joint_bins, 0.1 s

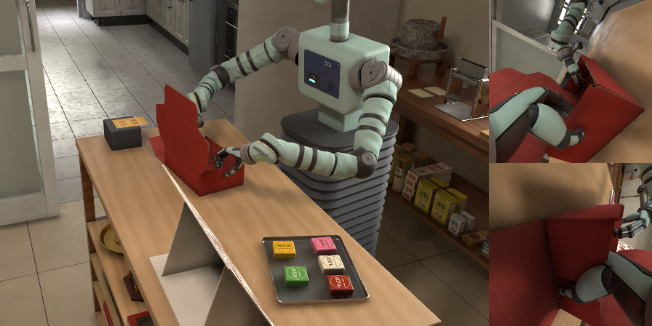R joints 49 44 -47 92 71 -51 -45, 587 -124 19, 66 -8 -75, -1 99 -12, 0, tips 13 34 104, 18 43 106, 3 43 104. L joints 42 36 -24 87 104 -67 -44, 562 109 67, 33 -31 -89, -10 93 -36, 25, tips 13 -24 103, 17 -62 105, 3 -62 104. Torso joints 247. Base. Camera 1390 1385 877, -51 -73 -46, -83 56 5

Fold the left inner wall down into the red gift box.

128 128 128 128 128 128 128 0 128 128 128 128 128 128 128 128 128 130 128 123 130 118 127 129 144 128 130 128 128 127 128 128 128 128 128 128 128 128
